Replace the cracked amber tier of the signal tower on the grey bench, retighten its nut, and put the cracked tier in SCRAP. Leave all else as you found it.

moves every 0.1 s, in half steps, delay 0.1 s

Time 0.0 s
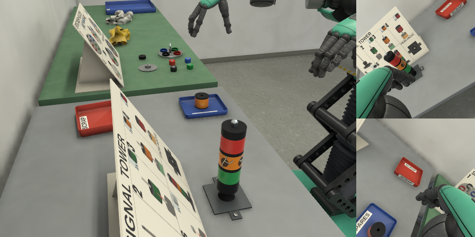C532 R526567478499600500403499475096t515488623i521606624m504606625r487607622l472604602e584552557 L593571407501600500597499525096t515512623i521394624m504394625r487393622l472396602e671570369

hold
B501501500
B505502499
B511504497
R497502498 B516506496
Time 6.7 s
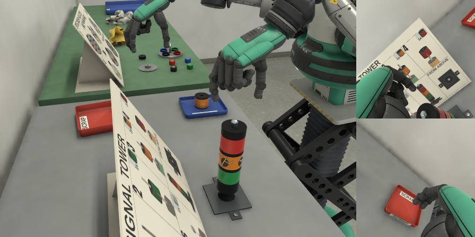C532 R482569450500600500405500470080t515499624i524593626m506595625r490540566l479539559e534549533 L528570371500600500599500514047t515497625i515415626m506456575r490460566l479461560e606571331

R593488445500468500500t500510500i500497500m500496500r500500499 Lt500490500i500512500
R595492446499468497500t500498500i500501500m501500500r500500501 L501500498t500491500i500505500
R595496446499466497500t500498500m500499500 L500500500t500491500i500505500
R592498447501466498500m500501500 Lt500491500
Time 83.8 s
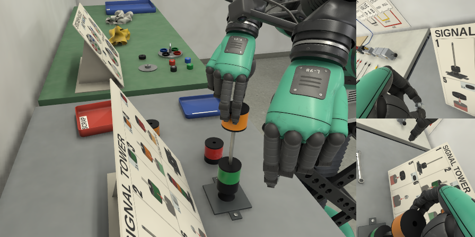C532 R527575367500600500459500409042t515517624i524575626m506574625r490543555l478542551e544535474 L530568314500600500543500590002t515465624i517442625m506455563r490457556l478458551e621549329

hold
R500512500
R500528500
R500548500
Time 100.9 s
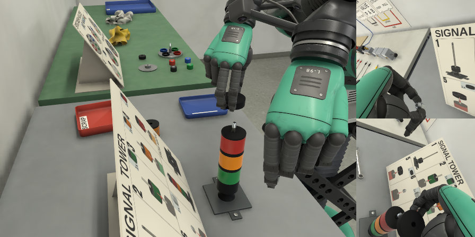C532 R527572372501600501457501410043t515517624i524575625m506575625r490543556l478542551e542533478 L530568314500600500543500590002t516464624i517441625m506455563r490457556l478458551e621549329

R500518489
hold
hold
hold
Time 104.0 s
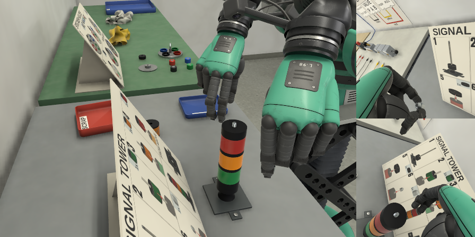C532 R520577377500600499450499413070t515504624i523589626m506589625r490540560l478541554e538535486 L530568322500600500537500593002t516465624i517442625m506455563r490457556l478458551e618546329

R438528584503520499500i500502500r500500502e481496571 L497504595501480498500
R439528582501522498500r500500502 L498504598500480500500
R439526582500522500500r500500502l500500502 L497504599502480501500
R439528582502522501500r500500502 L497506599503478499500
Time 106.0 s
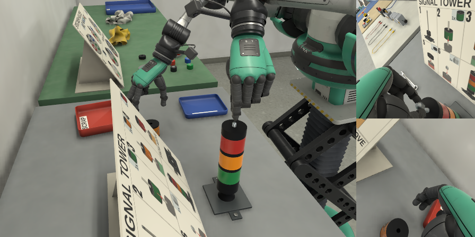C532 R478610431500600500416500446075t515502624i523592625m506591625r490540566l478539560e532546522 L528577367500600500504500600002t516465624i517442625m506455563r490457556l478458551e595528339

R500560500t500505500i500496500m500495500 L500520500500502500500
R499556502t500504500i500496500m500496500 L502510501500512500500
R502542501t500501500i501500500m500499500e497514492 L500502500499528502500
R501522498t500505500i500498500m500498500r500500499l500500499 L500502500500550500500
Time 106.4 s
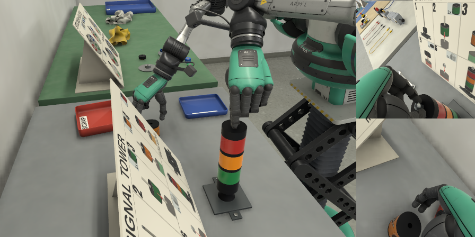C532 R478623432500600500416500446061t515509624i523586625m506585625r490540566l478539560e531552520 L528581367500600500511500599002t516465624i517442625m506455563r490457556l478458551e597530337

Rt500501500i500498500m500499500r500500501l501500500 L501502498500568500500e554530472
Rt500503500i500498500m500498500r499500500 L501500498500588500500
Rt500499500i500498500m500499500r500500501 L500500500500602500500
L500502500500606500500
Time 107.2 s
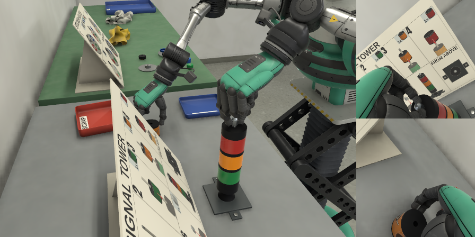C532 R478625431500600500416500446058t515510624i524583625m506583625r490540566l479539560e531552520 L528581367501600500600499509002t516465624i517442625m506455563r490457556l478458551e624554328

L501500498502608501500
L501500498502608501500
L500500500502608501500
L500500500502608501500
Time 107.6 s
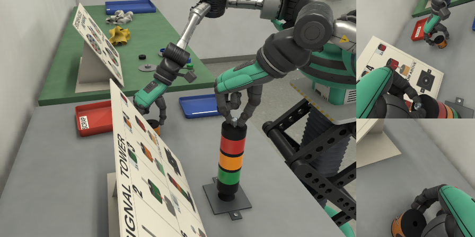C532 R478625431500600500416500446058t515510624i524583625m506583625r490540566l479539560e531552520 L528581367501600499581499442002t516465624i517442625m506455563r490457556l478458551e623553328

L500500500502608501500t499489497e429448512
L500500500500610500500
L500500500500610500500
L500500500501608498500
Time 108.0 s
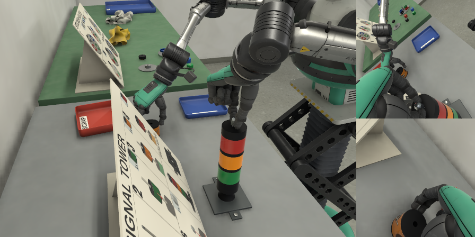C532 R478625431500600500416500446058t515510624i524583625m506583625r490540566l479539560e531552520 L528581367499600499504499400002t515464624i516441625m506455563r490457556l478458551e604542332

L500500500501608498500e413468537
L499500502498608499500
L499500502498606499500
L499500502498598499500e445462543
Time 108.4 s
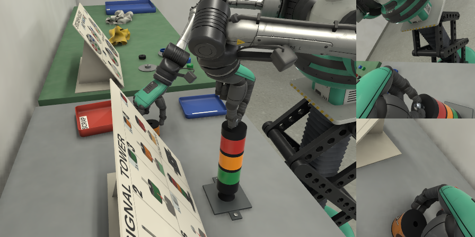C532 R478625431500600500416500446058t515510624i524583625m506583625r490540566l479539560e531552520 L528581367499600500430499428002t514464624i517441625m506455563r490457556l478458551e587537339

L499500502499582497500e465436548
L502494501498548499500e483448534
L502490501498518499500
Lt502489496
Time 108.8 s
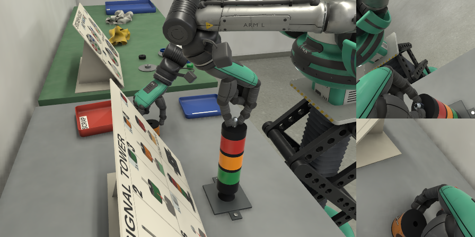C532 R478625431500600500416500446058t515510624i524583625m506583625r490540566l479539560e531552520 L528581367500600500405500468002t515465624i517442625m506455563r490457556l478458551e583528345

hold
hold
hold
hold
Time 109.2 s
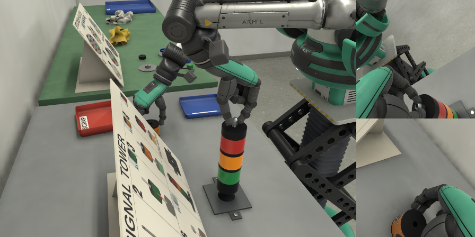C532 R478625431500600500416500446058t515510624i524583625m506583625r490540566l479539560e531552520 L528581367500600500405500470002t515465624i517442625m506455563r490457556l478458551e582528346

Rt500503500i500497500m500497500 L500498500t501492498i501508498
Rt500505500i500495500m500495500 L500502500500494500500t500497499i500503499
Rm500495500 L502502501500470500500t500501500i500499500
R502500501t500505500i500495500m500495500 L502502501500444500500t500502500
Rt500504500i500495500m500495500 L500500500502418501500t500502500i500498500e536530464
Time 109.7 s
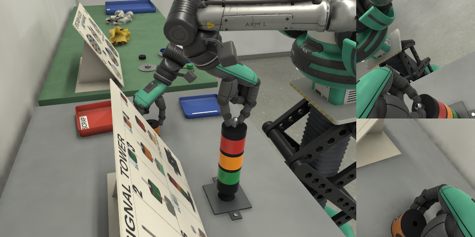C532 R478625431500600500416500446049t515514624i524579626m506578625r490540566l479539560e531552520 L528581367500600500411500455004t515466624i516441625m506455563r490457556l478458551e583529345

Rt500504500i500495500m500495500 L500500500502400501500t501502500i500498500
Rt500501500i500499500m500499500 L501500498502392501500t501504500i500496500e573546450
Rt500507499i500498499m500498499r500500499l500500499 L503498499502390501500
Rt501513498i500496499m500496498r500500497l500500497 L503498499502390501500i499498500m500501503r500501502l500501502
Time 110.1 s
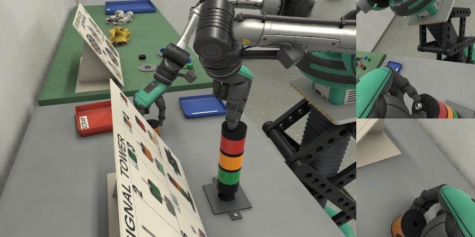C532 R478625431500600500416500446045t515515624i524576625m506576626r490540566l479539560e531552520 L528581367500600500475500403010t515470624i516436625m506455563r490457556l478458551e599538334

R500496500t501515498i499494499m500494498 L500498500499390502500t500501500i499499500m500501506r500503504l501502503
R500482500i499493499m500493498r500500497 L500500500499390502500r500502506l501502506
R499462502t501514498i499492499m500492498r500500497l501500497 L500498500501390503500m500500505r500501504l500500504
R497434503r500500497 L502498501501390503500m500499504l500500503
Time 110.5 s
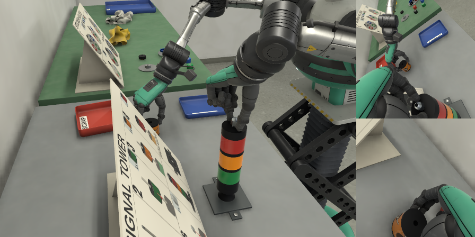C532 R478621431500600500416500446043t515518624i524576625m506576625r490540562l479539556e531551521 L528581367501600499555499416011t515471624i516435625m506456569r490460562l478460556e617549329

R487414505500502500500r500500497 L502498501501390503500m500500502r500500502l500500502
R459420517500506500500r500500497l500500498 L500498500501392503500m500500502
R430440528500512500500 L499498502499392502500m500500502r500500502
R410468534501514498500 L499500502499390502500r500500502l501500501
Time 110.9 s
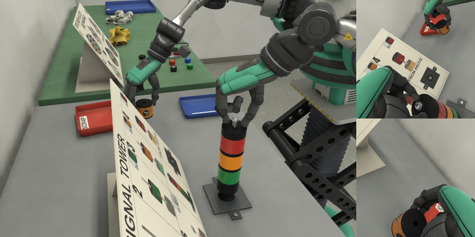C532 R470605435500600500413500451043t515517624i524576625m506575625r491540559l479539553e532545521 L528581367501600501599499483011t515471624i516435625m507456572r490460564l478460558e625555328

R399490538501516498500r499501498l500501498 L497500501499390502500m500500502r500500502
R399500544500518500500 L498500499498390499500r500500502e443444505
R402502548501520503500 L500498500498390499500l500501501
R407502550501522503500r500501499l500501499 L500496500498390499500m500501501
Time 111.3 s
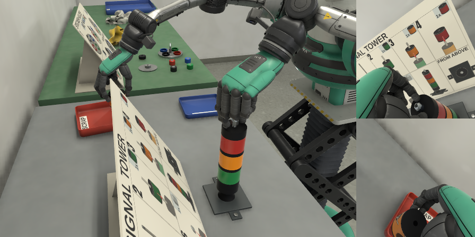C532 R451604443501600500408501461043t515517624i524576625m506575625r490541557l479540552e531548516 L528581367500600501585499553011t515471624i516435625m507456574r490460566l479460559e619549329

R417504548501522503500 L500500500498392499500e407418537
R440510536501516503500 L500500500496402498500
R463516523501510503500r500502499l500501500 L502498501496418498500e433450538
R484510510 L502506501499452497500
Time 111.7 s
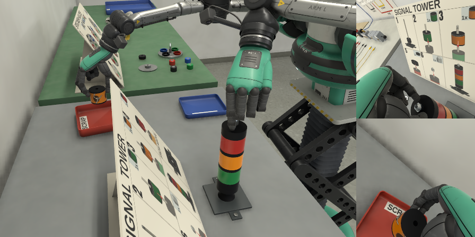C532 R435605452501600500404501473043t515517624i524576625m506575625r490541557l478541551e531553504 L527581367499600501525499597011t515471624i516435625m507457574r490460566l479461560e601534335

L503508499
R500496500 L503506499498498499500
Li499499500
Lt499500500
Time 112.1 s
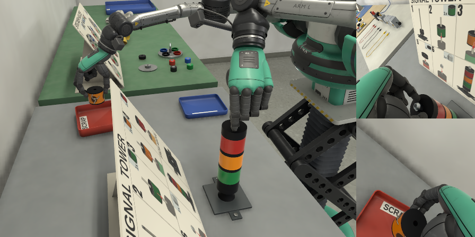C532 R434606453500600500403500474043t515517624i524576625m506575625r490543556l478542551e531555501 L528582367499600500510500599010t516471624i516436625m507457574r490460566l479461560e596531338

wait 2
Lt499501500
R501498498 Li500498500
hold
R501500498 Lt498501500i499498501
hold
Lt499496500i500502500
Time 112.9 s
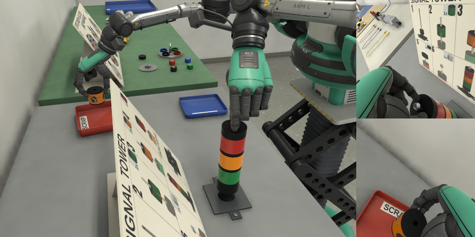C532 R434606452500600500403500474043t515517624i524576625m506575625r490543556l478542551e531555501 L528582367499600500510500599011t515471624i515436625m507457574r490460566l479461560e596531338

Lt501491498i501508498m500500497r500500497l501499498
L503504499t502487497i502511497
L501498498501502498500m500500497r500500497l501500497
L501492498m500500497r500500497l501500497
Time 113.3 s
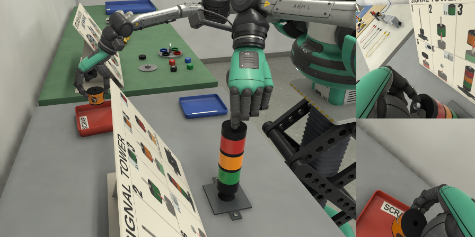C532 R434607452500600500403500474043t515517624i524576625m506575625r490543556l478542551e531555501 L528582367500600500511500599002t515466623i516442624m507457572r490460563l479461558e596531338

L500494500500502500500t501492498m500500497r500500497
Lt501491497m500500497r500500497l500500498
R500498500 L500496500500502500500t501490497i501506498m500500497r500500497l500500498
L500496500500510500500m500500497l500500498
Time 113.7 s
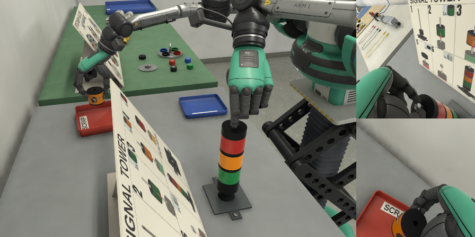C532 R434606452500600501403500474043t515517624i524576625m506575625r490543556l478542551e531555501 L528581367500600500512500599002t515466623i516442624m507457568r490460561l479461555e596531337

L500496500500520500500m500500497r500499497l500499498
L501498498500540500500m500500497l500499498
L501498498500568500500
L501498498500592500500e577550467
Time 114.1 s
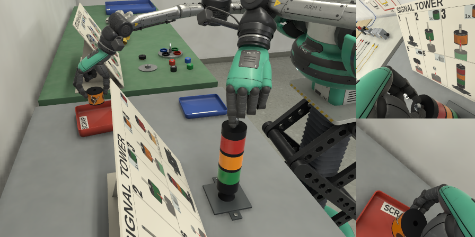C532 R434606452500600500403500474043t515517624i524576625m506575625r490543556l478542551e531555501 L528581367501600500542499591002t515466623i516442624m507457564r490459557l479460552e603535334

L501498498499606502500m500499499r500499499l500499499
L502498501499614502500
L500498500500616500500m500499499
L500498500500614500500r499499499
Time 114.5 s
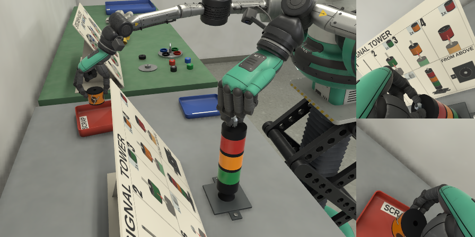C532 R434606452500600500403500474043t515517624i524576625m506575625r490543556l478542551e531555501 L528581367501600500592499540002t516465623i516441624m507456563r490458557l478459551e617547329

L500498500501612503500
L500498500502612501500
L500498500502610501500
L500498500502610501500
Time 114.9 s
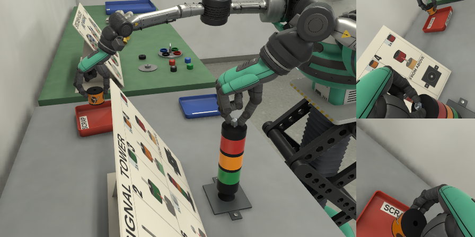C532 R434606452500600501403500474043t515517624i524576625m506575625r490543556l478542551e531555501 L528581367501600499591498458002t516465623i516441624m507455563r490458556l478459551e625555328

L500498500503614499500e447456505
L500498500503616499500
L500498500502616501500e415440519
L501500503501616498500t499493498i501509497r500499500
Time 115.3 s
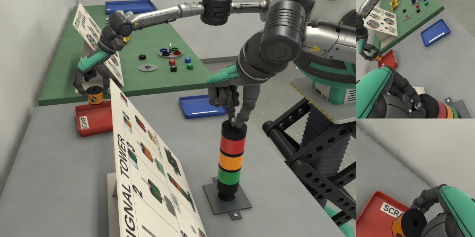C532 R434606452500600500403500474043t515517624i524576625m506575625r490543556l478542551e531555501 L528581367499600499517499402001t516464623i516440624m507455563r490458556l478459551e610544330

L499498502501616498500
L499500502501616498500e405468540
L501500503498616499500
L501498503498612499500e426482541
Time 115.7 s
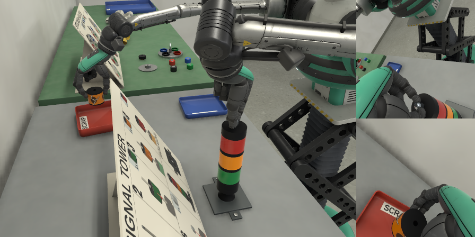C532 R434607452500600501403500474043t515517624i524576625m506575625r490543556l478542551e531555501 L528581367499600500436499423001t515464623i516440624m507455563r490457556l478459551e590537338

L501500503499600497500e444460545
L502500501499578497500e467442544
L502498501499540497500
L502498501
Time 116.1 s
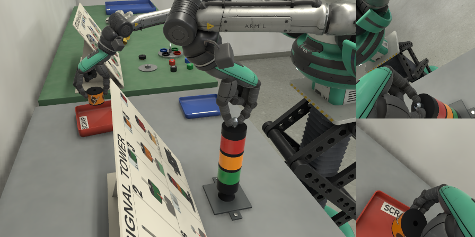C532 R434606452500600500403500474043t515517624i524576625m506575625r490543556l478542551e531555501 L528581367499600501405500468002t515465623i516441624m507455563r490457556l478459551e583530344

L503500499498502499500
L502498501
hold
Lt500495499i501505499
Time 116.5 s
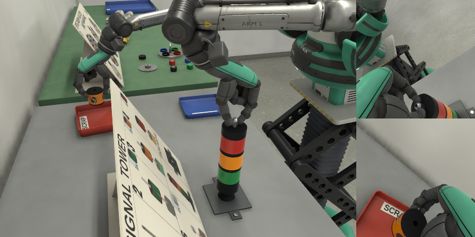C532 R434607452500600501403500474043t515517624i524576625m506575625r490543556l478542551e531555501 L528581367500600500405500470002t515465623i516441624m507455563r490457556l478459551e582529345

L502500501500498500500t500499500i500501500
L502500501500488500500t500501500i500499500
L502500501500464500500t500501500i500498500
L500498500500436500500t500502500i500498500
L500498500502412501500e541532462
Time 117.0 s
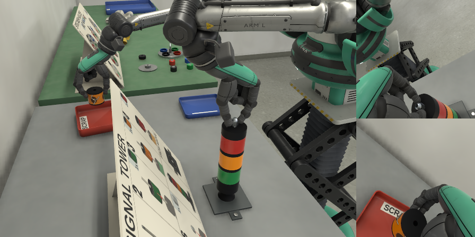C532 R434607452500600500403500474043t515517624i524576625m506575625r490543556l478542551e531555501 L528581367500600500412500452005t515467624i516439624m507455563r490457556l478459551e585530343

L500498500502396501500i500500499
L503500499502390501500i500501500e575546451
L503498499501390503500i500501500
L501498498501390503500
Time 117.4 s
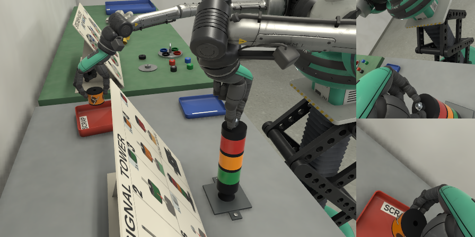C532 R434607452500600501403500474043t515517624i524576625m506575625r490543556l478542551e531555501 L528581367500600500461500408006t515468624i516439624m507455563r490457556l478459551e596537335

L500496500502390501500t500502500i499499500m500502503r500501502l501502502
L502498501502390501500
L500498500501390503500
L500498500499390502500t500501500i500499500m500499503r500500502l500500502
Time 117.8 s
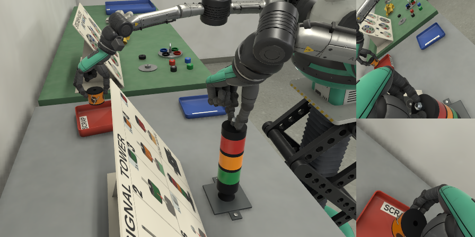C532 R434606452500600500403500474043t515517624i524576625m506575625r490543556l478542551e531555501 L528581367501600500542499409007t515469624i515438625m507457565r490458558l479460553e615547329

L500498500499390502500t500501500i500498500m499499504r500500503l500501502
L500498500499390502500t500501500m499501504r500500504l500500504
L500498500499392502500i500499501m500501504r500500504
L500498500499392502500m500501503r500500502l501500503
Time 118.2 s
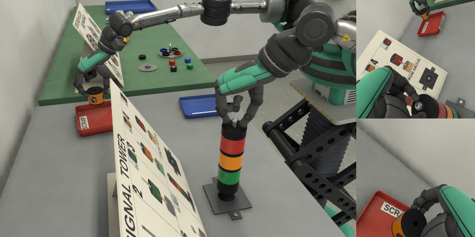C532 R434606452500600500403500474043t515517624i524576625m506575625r490543556l478542551e531555501 L528581367501600501598499479009t515470624i515436625m506458569r490458562l478461556e625555328

L500498500499390502500t500501500r500500502e461458504
L499498502497390501500m500499502l500500502e439432508
L500498500497390501500i499500500
L501500498498390499500r500501501l500500501
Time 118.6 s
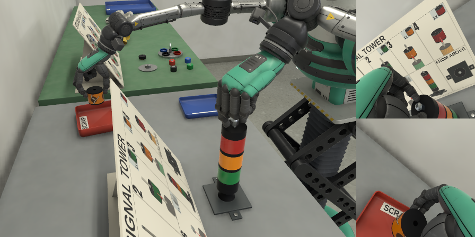C532 R434606452500600500403500474043t515517624i524576625m506575625r490543556l478542551e531555501 L528581367500600502587499549010t515471624i515435626m506458572r490458564l479461558e618547329

L499498502498394499500m500499502e410418538
L499498502496404498500r500501501e418424544
L501496498496426498500r500501501
L503496499499462497500
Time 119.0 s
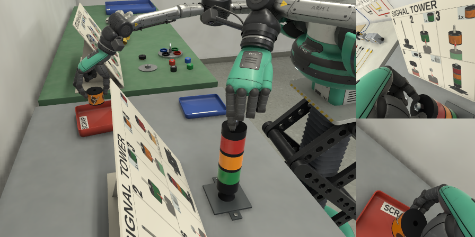C532 R434607452500600501403500474043t515517624i524576625m506575625r490543556l478542551e531555501 L528581367499600501527499596011t515471624i515435626m507457574r490459565l478461559e600531336

L503500499
hold
hold
Lt501497501i501506500
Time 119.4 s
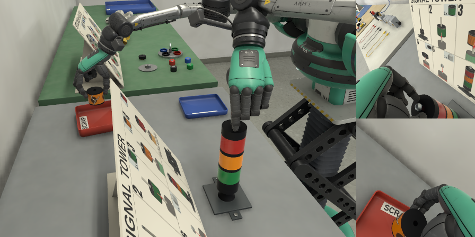C532 R434606452500600501403500474043t515517624i524576625m506575625r490543556l478542551e531555501 L528581367500600500511500599011t515471624i515435626m507457574r490460566l478461559e596529338

Lt500496501
Li501507500
L500498500500502500500t500495500i501506500
Lt500494500i501506500
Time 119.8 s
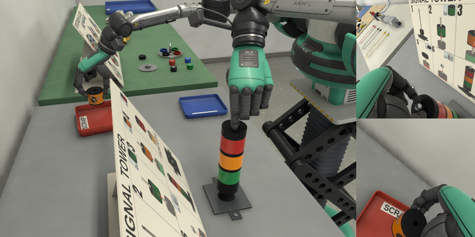C532 R434606452500600500403500474043t515517624i524576625m506575625r490543556l478542551e531555501 L528581367500600500511500599004t515468625i516441626m507457574r490460566l478461559e596529338

L502498501500506500500t500497499i500503499
L502500501500514500500t501493498i501507497m500500499r500500499
L500500500500528500500t501489496i502511495m500500497r500500497l501500497
L500498500499554502500t501488496i502513495e546522477
